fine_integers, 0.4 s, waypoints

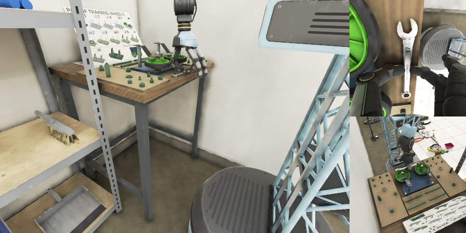R 494 -166 809, -10 3 -99, -99 9 10, 10, tips 0 -19 158, 30 94 176, 0 14 161, -30 95 176. Base. Camera 149 585 1012, 40 -78 -49, -88 -48 3
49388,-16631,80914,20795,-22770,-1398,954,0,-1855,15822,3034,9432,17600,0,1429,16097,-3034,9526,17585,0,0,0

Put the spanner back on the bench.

49445,-16628,80760,20863,-22680,-1462,0,0,-1238,15485,3034,9512,17606,0,303,15479,-3034,9503,17595,-2,0,5
